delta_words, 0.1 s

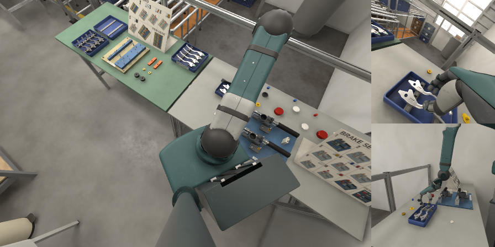R 315 832 589, -12 99 10, 63 0 78, 25, tips 15 27 124, 24 66 125, 7 67 125. Base. Head -25 68. Camera 928, 0 93 37, 100 0 0

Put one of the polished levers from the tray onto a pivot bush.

R left 2 down 26 near 1 open 1t500501500i500499500m500500501 B500500500
